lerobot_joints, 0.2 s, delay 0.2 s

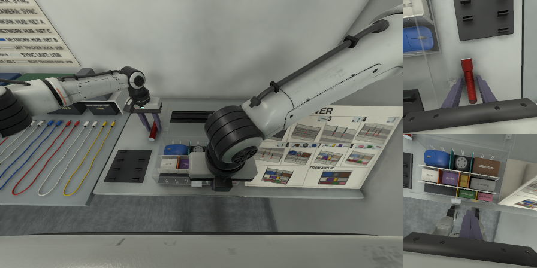R joints 114 15 -110 131 97 -66 111, 270 -40 114, 5 0 -100, -1 -100 0, 0. L joints 85 31 -102 67 92 -76 -144, 571 231 19, 0 0 -100, 0 100 0, 42. Torso joints 394. Base. Head 0 52. Camera 145 0 516, 62 0 -79, 0 -100 0
{"right_j1.pos": 114.1, "right_j2.pos": 15.3, "right_j3.pos": -110.4, "right_j4.pos": 131.3, "right_j5.pos": 96.7, "right_j6.pos": -65.7, "right_j7.pos": 111.3, "right_grip.pos": 0, "left_j1.pos": 85.3, "left_j2.pos": 31.3, "left_j3.pos": -101.6, "left_j4.pos": 67.1, "left_j5.pos": 91.8, "left_j6.pos": -75.6, "left_j7.pos": -144.0, "left_grip.pos": 33, "t1.pos": 393.9, "forward.pos": 0.0, "left.pos": 0.0, "turn_left.pos": 0.0, "pan.pos": 0.1, "tilt.pos": 51.9}

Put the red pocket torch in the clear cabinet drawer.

{"right_j1.pos": 114.1, "right_j2.pos": 15.3, "right_j3.pos": -110.4, "right_j4.pos": 131.3, "right_j5.pos": 96.7, "right_j6.pos": -65.7, "right_j7.pos": 111.3, "right_grip.pos": 4, "left_j1.pos": 85.3, "left_j2.pos": 31.3, "left_j3.pos": -101.6, "left_j4.pos": 67.1, "left_j5.pos": 91.8, "left_j6.pos": -75.6, "left_j7.pos": -144.0, "left_grip.pos": 22, "t1.pos": 393.9, "forward.pos": -0.1, "left.pos": 0.0, "turn_left.pos": 0.0, "pan.pos": 0.2, "tilt.pos": 51.9}
